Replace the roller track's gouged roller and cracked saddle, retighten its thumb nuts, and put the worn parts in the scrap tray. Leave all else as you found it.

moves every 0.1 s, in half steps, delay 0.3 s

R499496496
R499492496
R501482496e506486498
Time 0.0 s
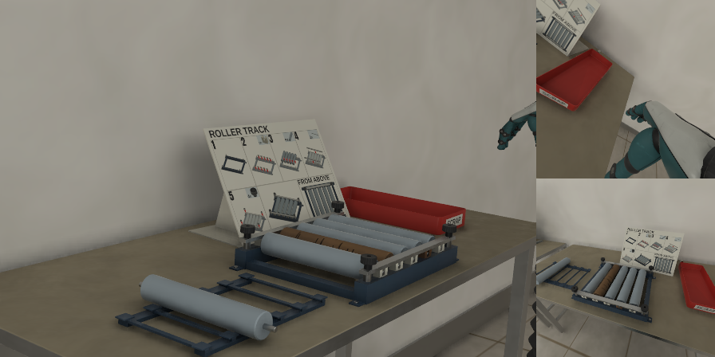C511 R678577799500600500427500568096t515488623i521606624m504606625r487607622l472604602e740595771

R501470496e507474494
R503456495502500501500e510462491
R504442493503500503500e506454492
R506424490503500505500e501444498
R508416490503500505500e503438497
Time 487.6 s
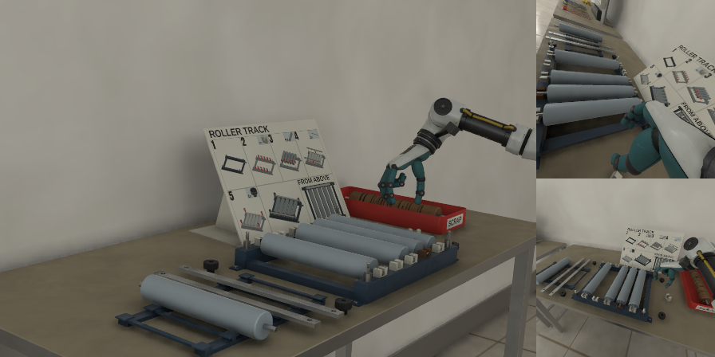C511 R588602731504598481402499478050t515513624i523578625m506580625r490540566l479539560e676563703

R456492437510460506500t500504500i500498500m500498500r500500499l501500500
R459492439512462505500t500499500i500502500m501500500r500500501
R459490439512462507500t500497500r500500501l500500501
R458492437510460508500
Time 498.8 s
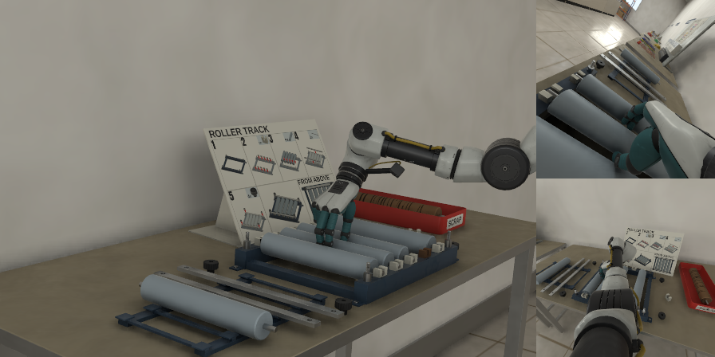C511 R543616673497600496439495421048t514515624i523580626m506577625r490543556l478542551e627566661

R503488495m499508501
R501476496t500497499m499507500
R501464496t500497499
R501456498t500499500m501500500r500500501
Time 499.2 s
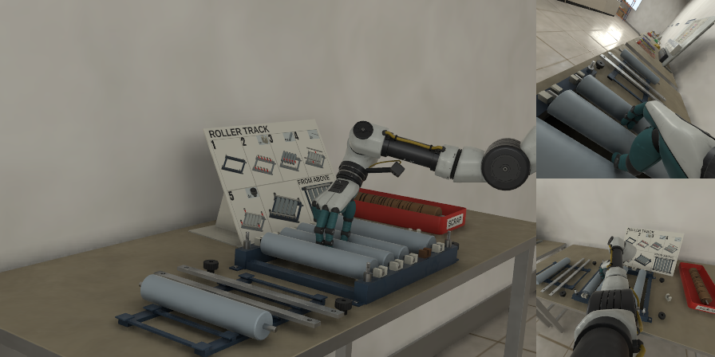C511 R543616673497600496439495421050t514514624i523579626m506580625r490543556l478542551e628566661

R504456499t500501501m501494500r500497503l501498503
R504456499t501503501r500498506l500498505
R501464498r500499504l500499504
R501478498i501500500m500498500r500500503l500500502
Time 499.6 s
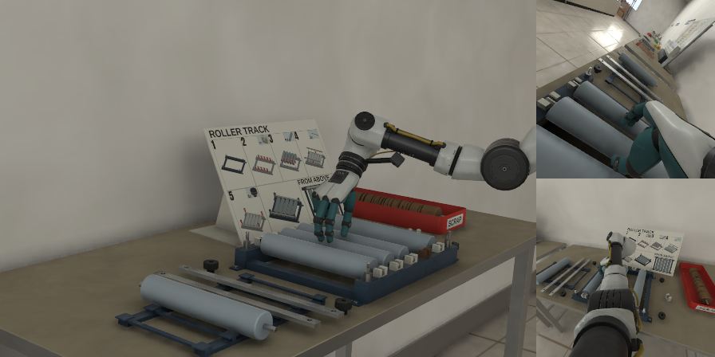C511 R543610673497600496439495421056t514511624i523579626m506585625r490542556l478541551e627566661

Rt500501500r500500502l500500502
hold
Rt500501500r500500502l500500502
Rr500500502
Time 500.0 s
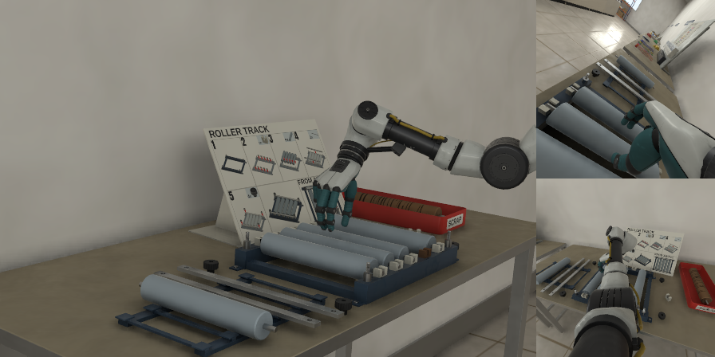C511 R543604673497600496439496421050t515514625i524579626m506579625r490540562l478540556e627565661

Rt500498501i499504501m500496498l501499502
Rt500489501i497513501m499479487
Rt500480500i494521500m499467468r500500501
Rt500478498i494521497m500473459r500500501
Rt500484497i494513497m501486468r500500501
Rm501497481
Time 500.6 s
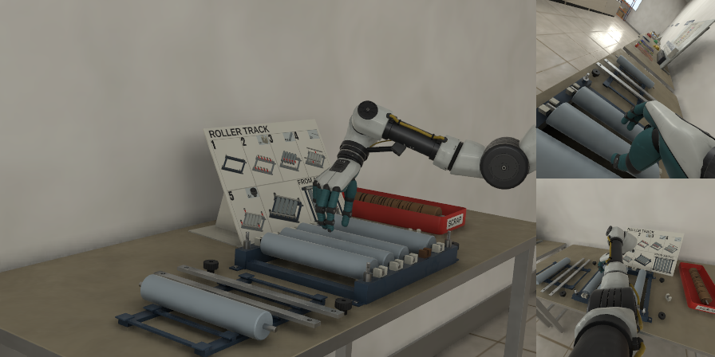C511 R543605673497600496439496421052t515511625i523584627m506571622r490540564l479539559e627565662

hold
Rm500500496
hold
Rt500508501i500495501
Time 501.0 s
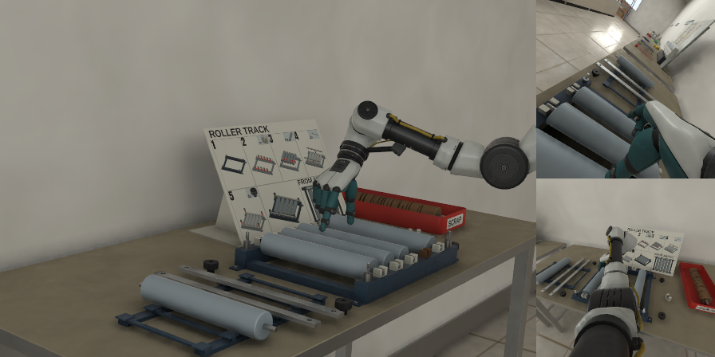C511 R543605673497600496439496421070t515489623i516603625m506543579r490540565l479539559e627565662

R514496498t500517501i500488501
R531496500t500516501i500488501
R554494500502500499500t500513500i500492499
R570492500t500514500i500491499
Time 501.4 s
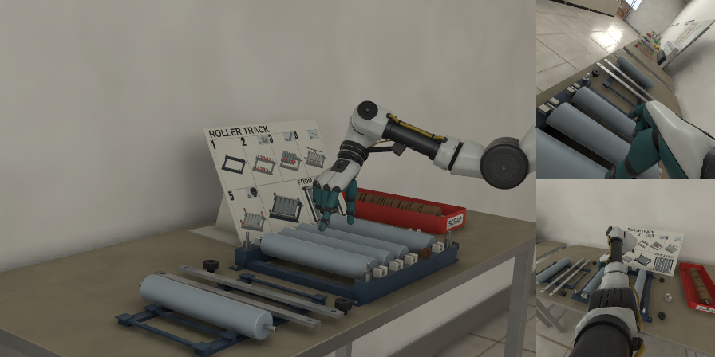C511 R543605673497600496439496421064t515492624i515600626m506544575r490540566l479539559e627565662

R581494499501500498500t500514500i500489500
R581496501501500498500t500506500i500488500
R581496501t500503500i500495500
R579494502501498498500t500502500i500495500
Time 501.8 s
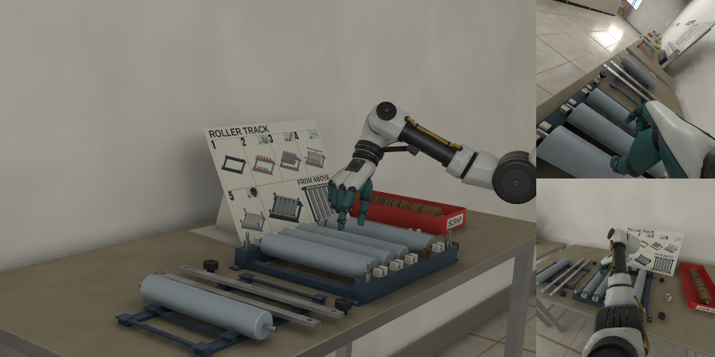C511 R553604673497600497439496421038t515512624i515586625m506544575r490540566l479539559e635573662

R581494501i500496500
R579494502501500498500t500501500i500497500
R581498501501500498500t501512498i501487498m500500498r500500499l500501499
R579500500501500498500t500505499i500495499m500500499r499500500l500501500
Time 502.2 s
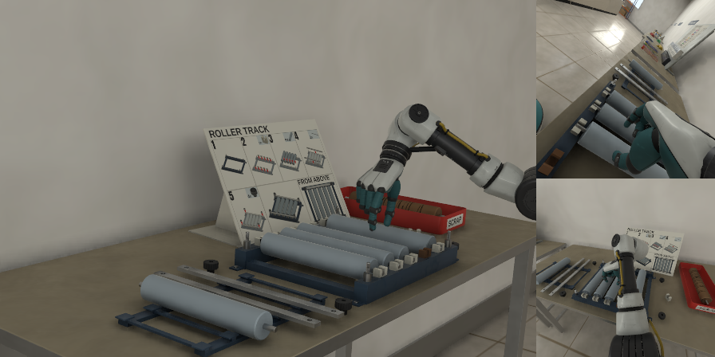C511 R568603674498600499439498421027t515517624i515577625m506543575r490540566l479539559e648581666

R573512501t500499500i500502500r500500501l500500501
R564526499i499507501m500500501r500500501
R549534499499500498500
R536530496
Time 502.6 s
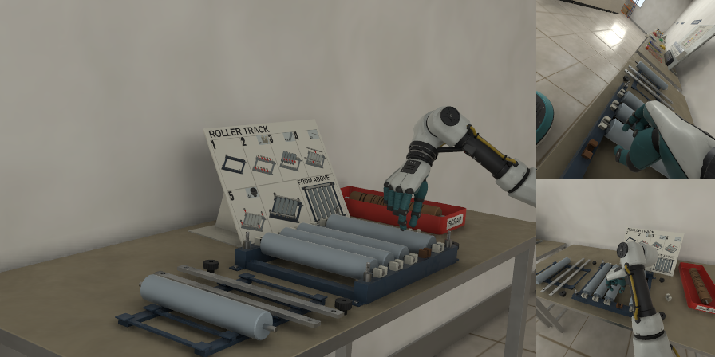C511 R583604675499600500439499421016t515525623i516568624m506543573r490540565l479539559e663585672

R518518497
hold
hold
hold
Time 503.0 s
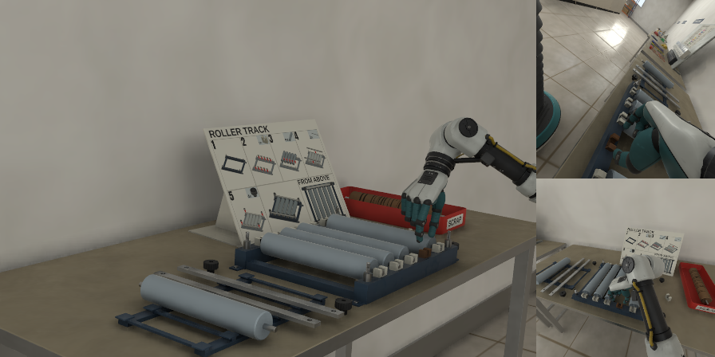C511 R592610675500600500439500421024t515520624i515575625m506543574r490540566l479539560e676587676

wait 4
R499498498
hold
hold
hold
R499502498
R499508498
R499516496
R499518496
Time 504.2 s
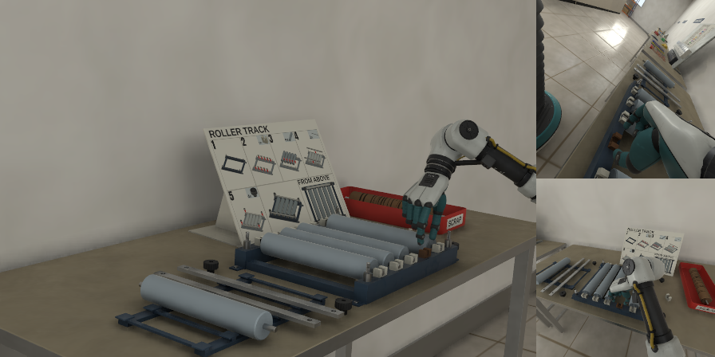C511 R593610675500600500439500421024t515519624i515575625m506543574r490540566l479539560e677587676

R499520496
R501520498
R501518498
R500514500
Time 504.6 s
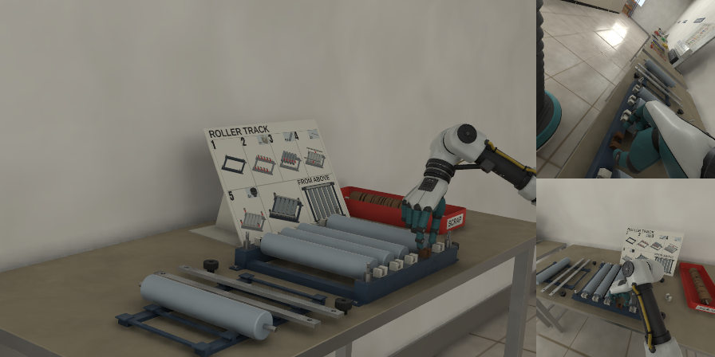C511 R592613675500600500439500421024t515519624i515575625m506543574r490540566l479539560e677588674

R499506498
hold
hold
hold
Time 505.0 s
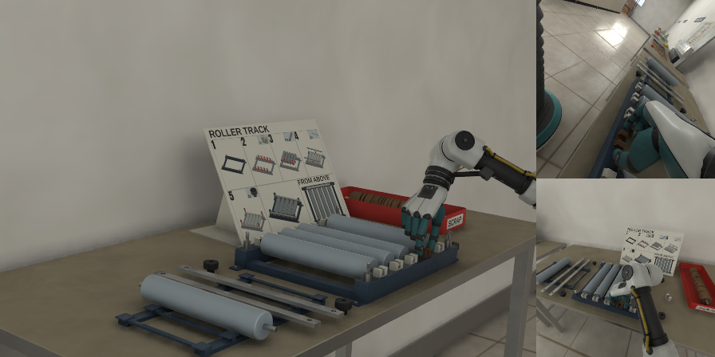C511 R592617675500600500439500421024t515519624i515575625m506543574r490540566l479539560e678588673

Rt500505500i500495500
hold
Ri500495500
Rt500503500i500495500
Rt500503500i500495500
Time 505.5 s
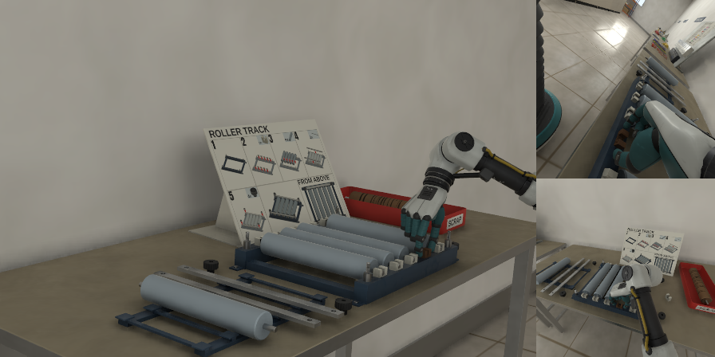C511 R592618675500600500439500421023t515520624i515574625m506543574r490540566l479539560e678588673

Ri500495500
Rt500504500i500494499
Rt501517495i502482494m500500498r500500498l500501498
Rt503530489i505471488m500500497r500500497l501500497
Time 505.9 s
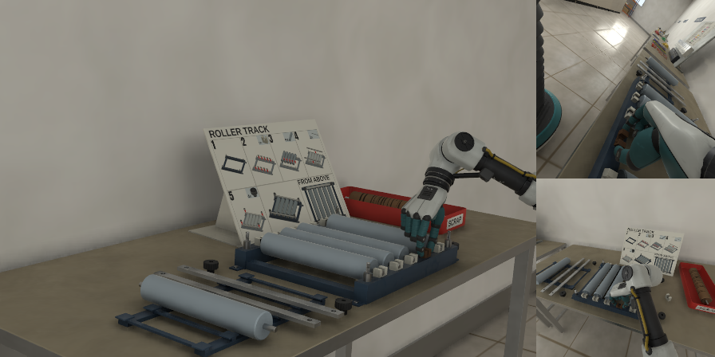C511 R592618675500600500439500421016t515525624i515568626m506543574r490540566l479539560e678588673

Rt504534486i506468485m500500497l501500497
Rt503534486i506467485m500500497r500500497l501500497
Rm500500497r500500497
Rm500500497r500500497l500500498
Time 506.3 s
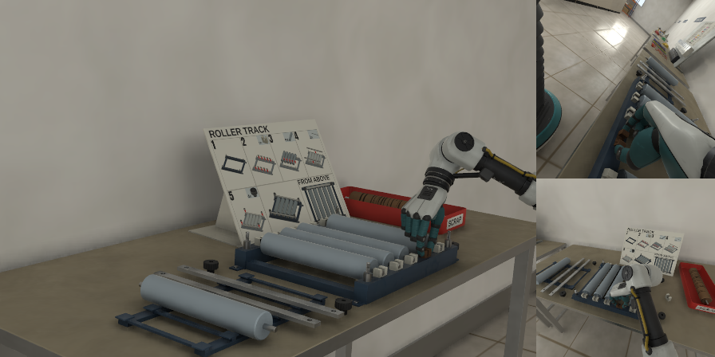C511 R592618675500600500439500421012t515527624i515565625m506543572r490540564l479539558e678588673

Rt504533487m500500497r500500497l500500498
hold
Rm500500497r500501497l500501498
R499494498
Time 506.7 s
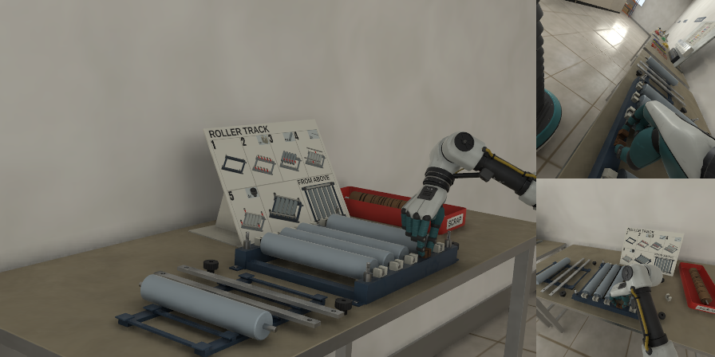C511 R592618675500600500439500421012t515527624i516566625m506543568r490540560l479539555e678588673

R499492498m500500497l500501498
R499488498
R501488498m500501498r499501499l500501499
R501486498
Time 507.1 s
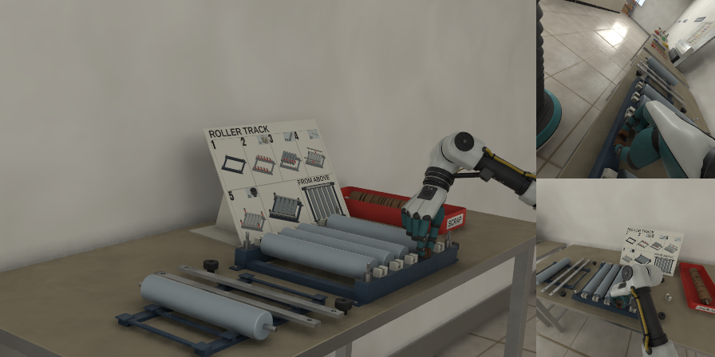C511 R592617675500600500439500421012t515527624i516566625m506544565r490541558l479540552e678588673

R499488498
R499488498m500501500r500502499
R499488498
R499488498
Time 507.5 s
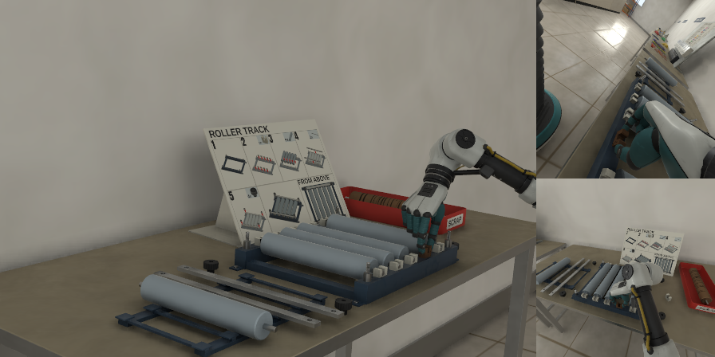C511 R592616675500600500439500421012t515527624i516566625m506544563r490542557l478541551e677588673

R499488498
hold
hold
hold
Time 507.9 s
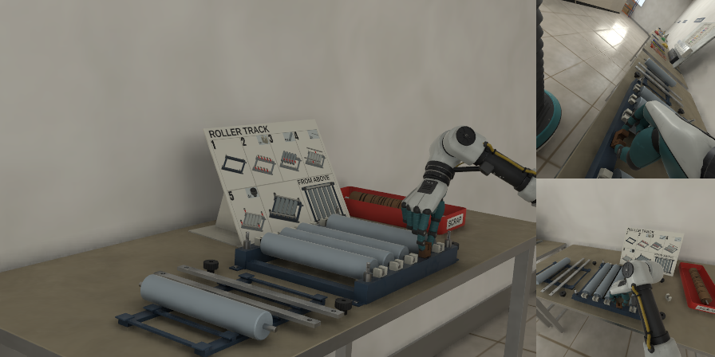C511 R592614675500600500439500421013t515527624i516566625m506545563r490543556l478541551e677588674

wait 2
R501478496
R501458498
R502440508500504500500
R500438523500508500500
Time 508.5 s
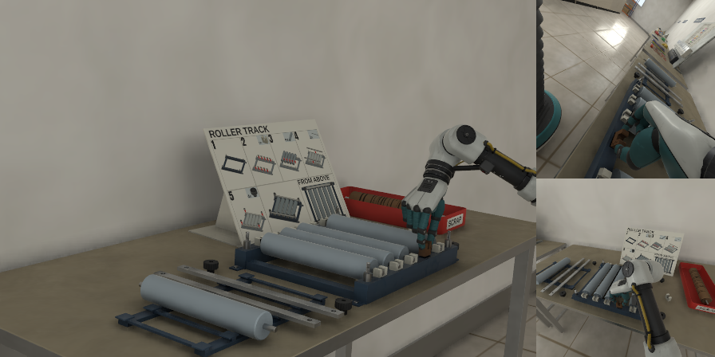C511 R592613675500600500439500421013t515527624i516566625m506545563r490543556l478541551e677588674

R496452549500520500500
R494472572500532500500t505533486
R495488588500540500500
R496492592500540500500
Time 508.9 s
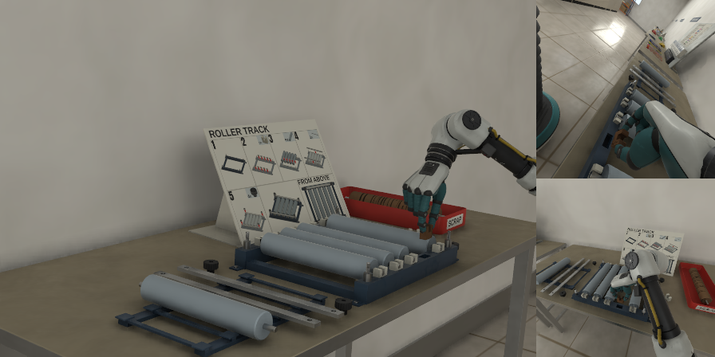C511 R592603678500600500436500423013t515527624i516566625m506545563r490543556l478541551e677584680

R495494590500540500500
R495494590500540500500
R493494589502540501500
R493494591502538501500
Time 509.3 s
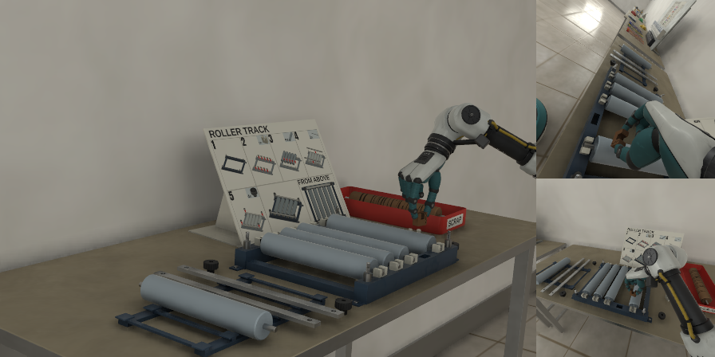C511 R591601695500600499419500442013t516527624i516566625m506545563r490543556l478541551e682576692

R498494592502538499500
R506494592500540500500
R516498591502540499500
R526502590502540501500
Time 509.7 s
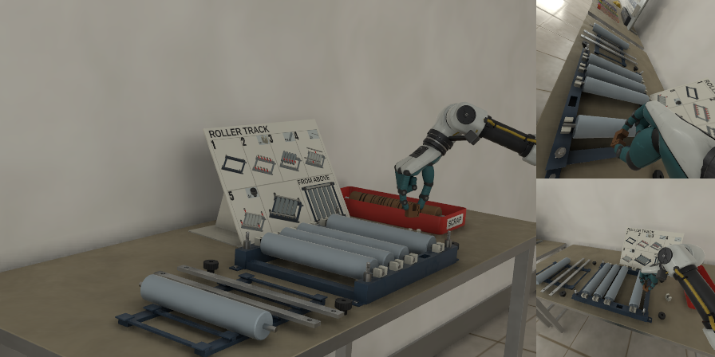C511 R590600712500600499407500464013t516527624i516566625m506545563r490543556l478541551e686570699

R533504591502538501500
R535504592500538500500
R536502590500538500500
R536502588502540499500
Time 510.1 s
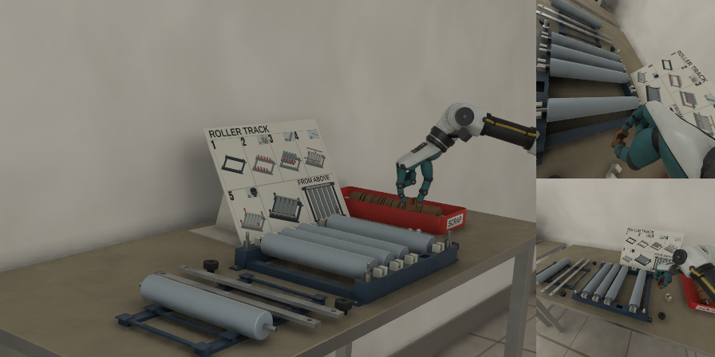C511 R593601730500600500400500490013t516527624i516566625m506545563r490543556l478541551e690563704

R535502586502538499500
R535502586502538499500
R536502590502538499500
R538506589502540499500
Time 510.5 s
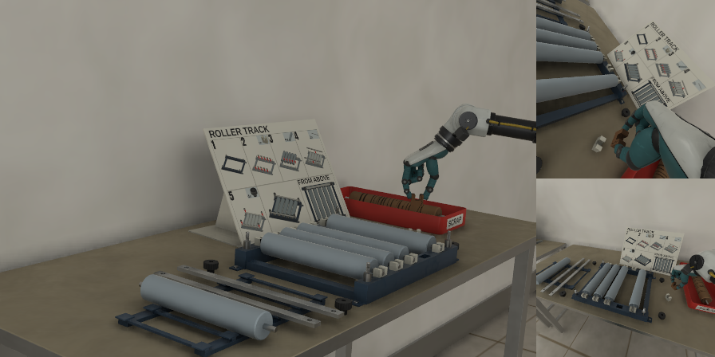C511 R600602748500600500401500516013t516527624i516566625m506545563r490543556l478541551e695555709

R535510584500540500500
R530520573500536500500
R519544549502524499500
R509564527
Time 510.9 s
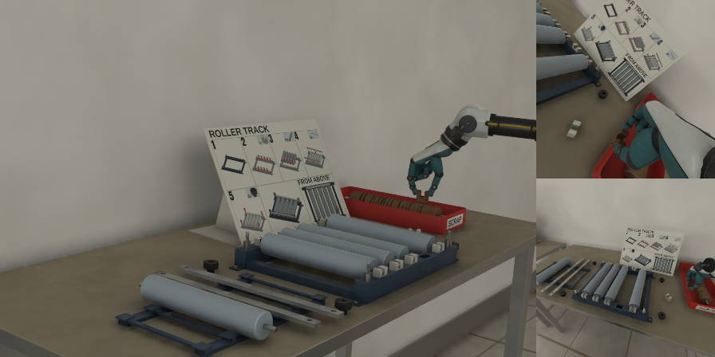C511 R607603766500600500408500540013t516527624i516566625m506545563r490543556l478541551e696553710

R504568507502502499500
R499554498
R499534496
R499522496
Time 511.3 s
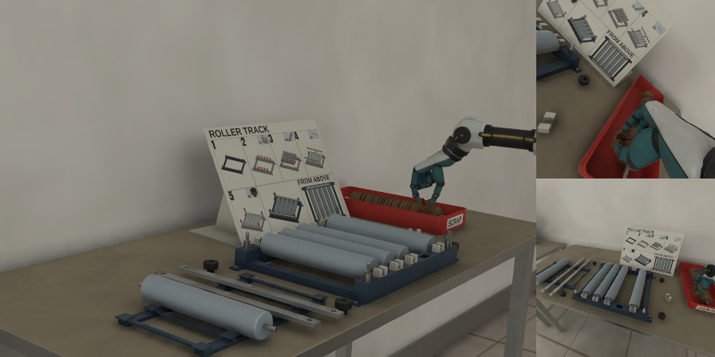C511 R611613775500600499415501553013t516527624i516566625m506545563r490543556l478541551e691558708

R501514498
R501514496
R501514496
R501512496
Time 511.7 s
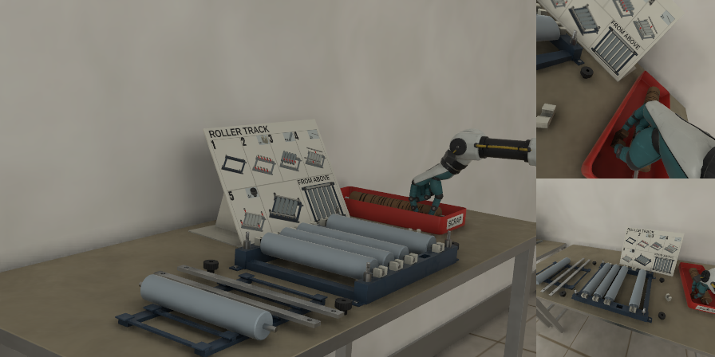C511 R610620775500600500415500553013t516528624i516566625m506545563r490543556l478541551e687562705

R501506496
hold
hold
Rt502518495i502482494
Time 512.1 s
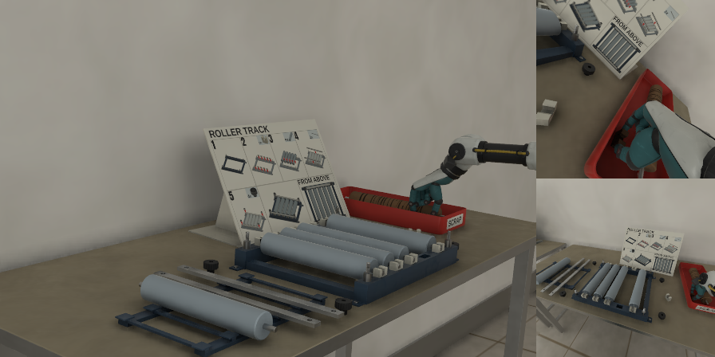C511 R610623775500600500415500553013t516527624i516566625m506545563r490543556l478541551e685563704

Rt500499500i500499500
Rt500498500i500502500
Rt500496500i500504500
Rt500492500i500508500m500499503r500499502l500499502
Ri499508500m500499506r500500504l501497503
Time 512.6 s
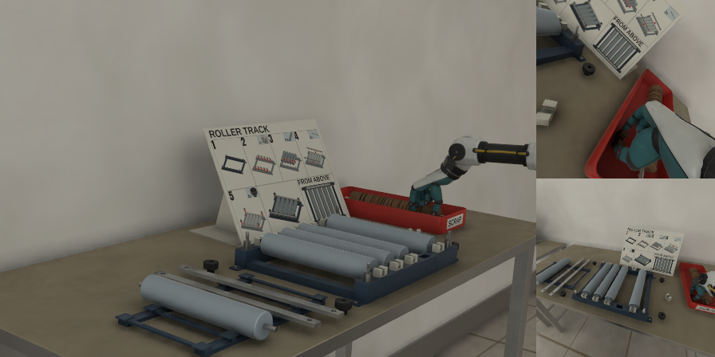C511 R610623775500600500415500553015t516526624i516567626m506545563r490543556l478541551e685564704

Rt499496500i499504500r500499504l500498505
Rm500500506r500497504
Rt499501500m500500505r500497504l500500502
Rm500499505r500499505l501500502
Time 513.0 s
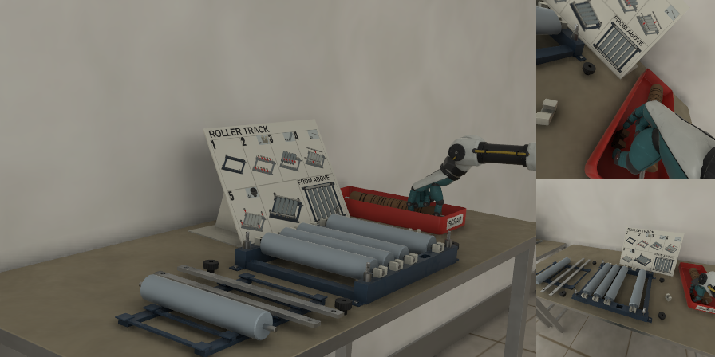C511 R611624775500600500415500553026t516518624i516575626m506544567r490543559l479539553e685564704

R499488498
R499474498r500500502l501500502
R501462498r500500501l500500502
R501456498
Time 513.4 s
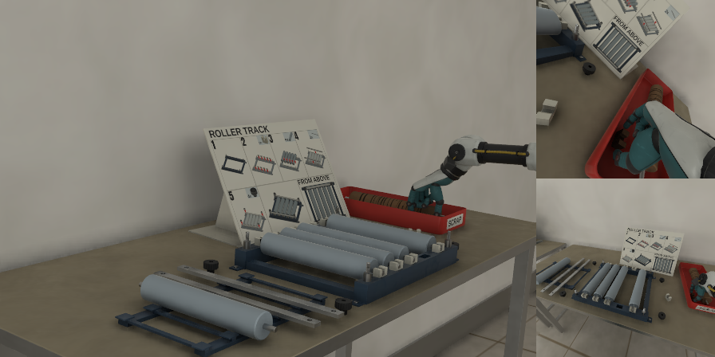C511 R611624775500600500415500553025t515519624i515575625m506543573r490540564l479539557e685564704

R501464498
R499478498
hold
hold
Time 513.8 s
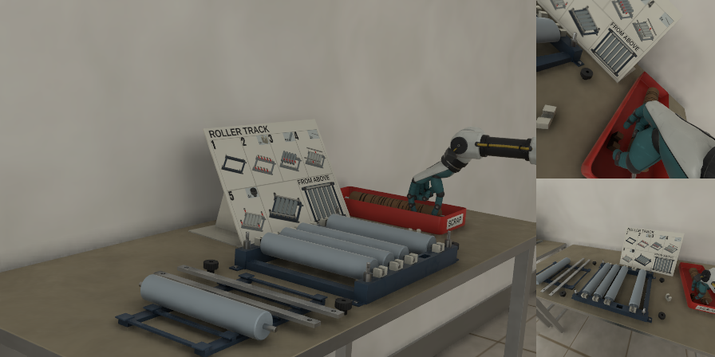C511 R610617775500600500415500553025t515519624i515575625m506543574r490540566l479539559e688561706

R501496496
hold
hold
hold
hold
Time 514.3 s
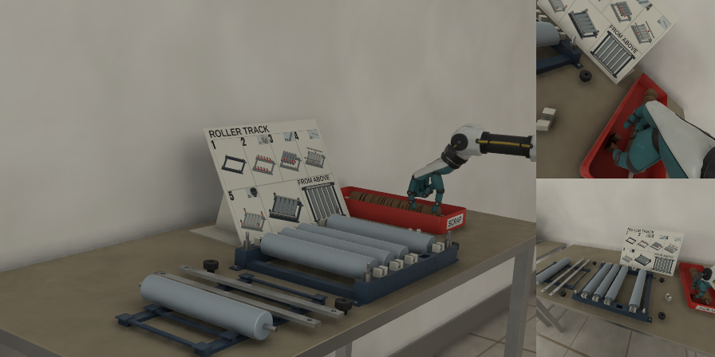C511 R610616775500600500415500553025t515519624i515575625m506543574r490540566l479539559e688560706

R501484498
R501470496
R496462485500494500500
R489466468500488500500
R484476448500482500500
R481486437500476500500
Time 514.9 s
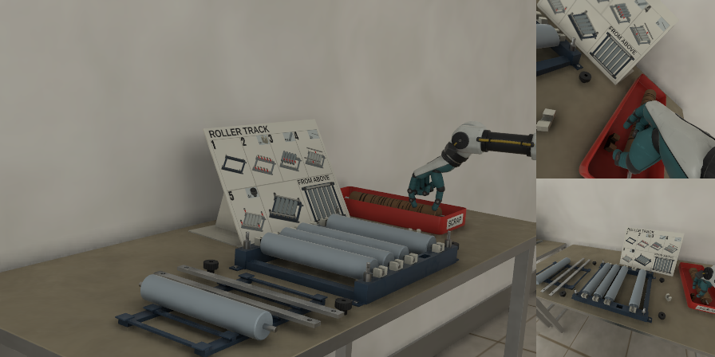C511 R610614775500600500415500553025t515519624i515575625m506543574r490540566l479539559e690559707

R477494431500474500500
R476496432500474500500
R475498430498474501500
R475496430498472501500
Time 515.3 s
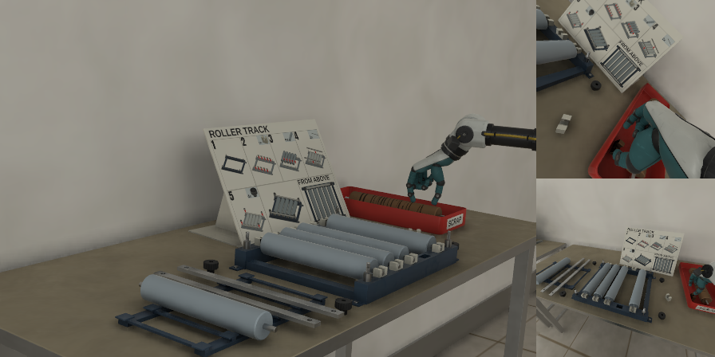C511 R608610767500600500410500543025t515519624i515575625m506543574r490540566l479539559e694557708

R475498430500472500500
R477502436500474500500
R482516449500480500500
R488528462498486501500
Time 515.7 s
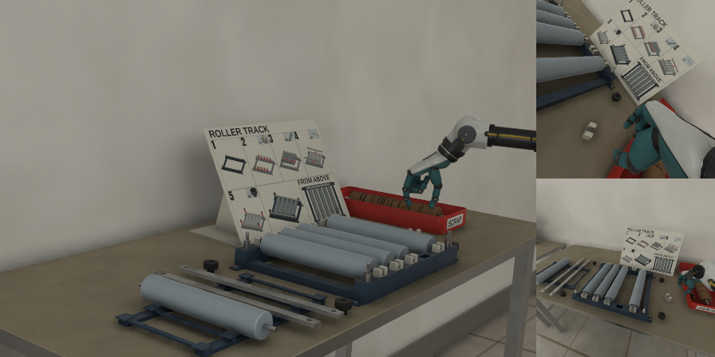C511 R603610754500600500404500527025t515519624i515575625m506543574r490540566l479539559e695558707

R494536479
R497532490
R499518498
R499506498
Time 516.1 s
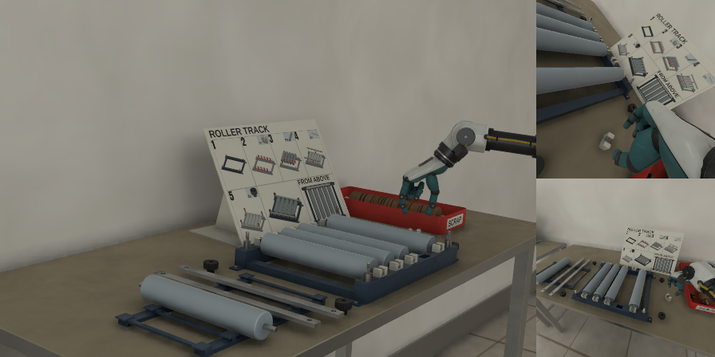C511 R599613744500600500401500513025t515519624i515575625m506543574r490540566l479539559e694563704

hold
hold
hold
R501500498
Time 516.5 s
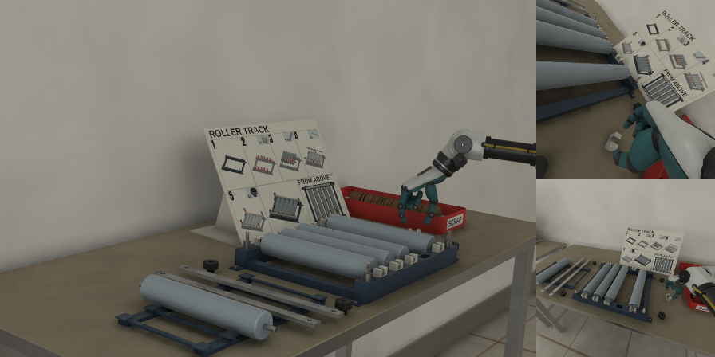C511 R599617743500600500401500512025t515519624i515575625m506543574r490540566l479539559e693566702

R501506498
R499514498
R499518496
R499518496
R501518496
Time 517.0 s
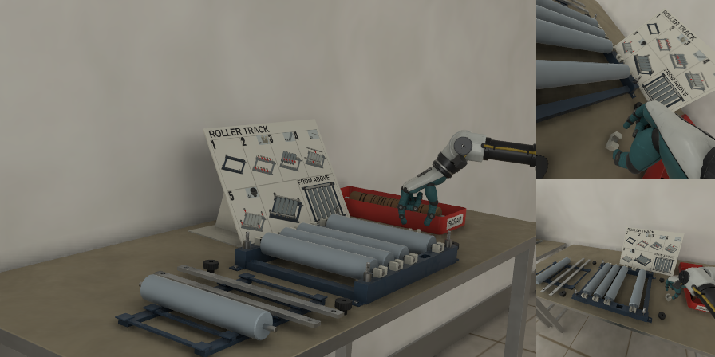C511 R599619743500600500401500512025t515519624i515575625m506543574r490540566l479539559e692566702

R501516498
R501512498
hold
hold
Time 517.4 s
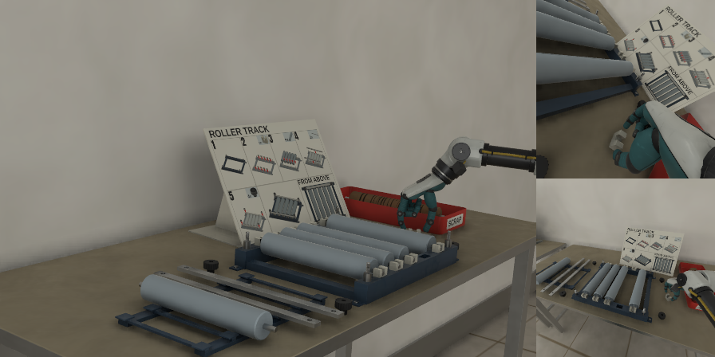C511 R599623743500600500401500512025t515519624i515575625m506543574r490540566l479539559e691568700

hold
Rt500504500i500495500
hold
Rt500504500i500495500
Rt500504500i500495500
